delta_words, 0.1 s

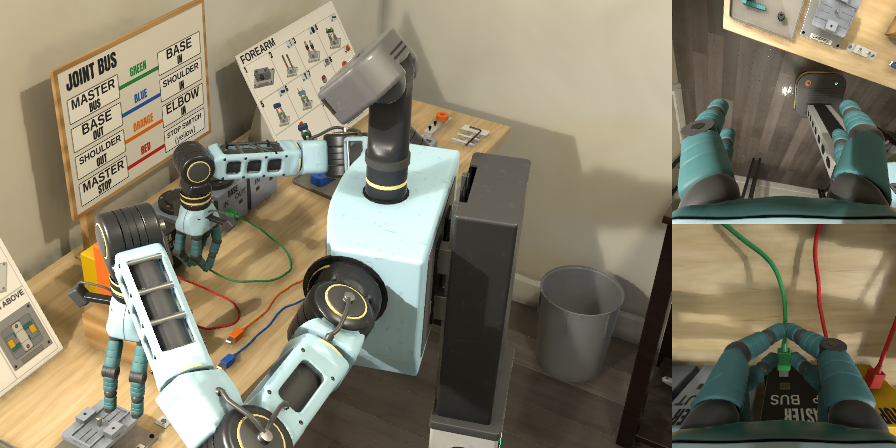R -248 1168 1635, 0 100 0, -52 0 -86, 0, tips 19 -4 131, 19 6 132, -19 12 131, -19 -13 131. L -238 908 1015, 0 100 0, 25 0 97, 112, tips 19 66 131, 19 -66 131, -19 -66 131, -19 66 131. Base. Camera 1221, 1 55 84, 100 -2 0

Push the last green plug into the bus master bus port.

R left 1 down 1 tipaway 0t500526483i500462471m500464476r500535477 L right 0 B500500500
